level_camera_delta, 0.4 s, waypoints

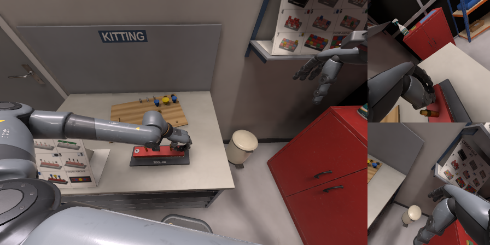R 372 233 336, 0 100 0, 18 0 98, 96, tips 17 -13 122, 29 106 123, 6 107 125, -18 107 121. L -13 574 317, -1 100 -1, -99 -1 -15, 18, tips 17 -30 123, 25 -64 124, 6 -66 124, -13 -41 64. Base. Head 10 50. Camera 1500, 0 77 64, 100 0 0

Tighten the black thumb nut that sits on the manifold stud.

R501501499 L500499501499572500485t502481493i499512496m500512495r500500496 B500500500
